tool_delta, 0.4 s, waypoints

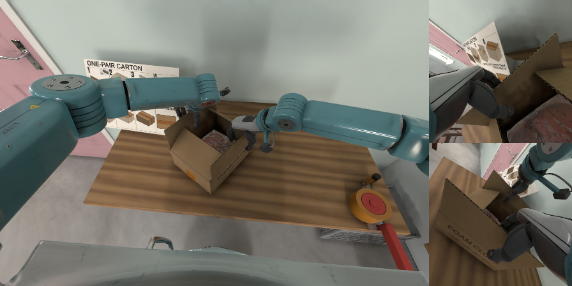R 86 484 354, 0 100 0, -75 0 66, 48, tips 15 15 124, 21 78 125, 5 78 125. L -92 486 461, -1 100 0, 75 1 -66, 49, tips 15 -15 125, 21 -78 125, 4 -79 126. Base. Head 4 54. Camera 1462, 0 81 59, 100 0 0

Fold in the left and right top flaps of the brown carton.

R500500500500500500488t500506500i500492500m500492500 L500500500500500500487t500494500i500508500m500510500 E499500
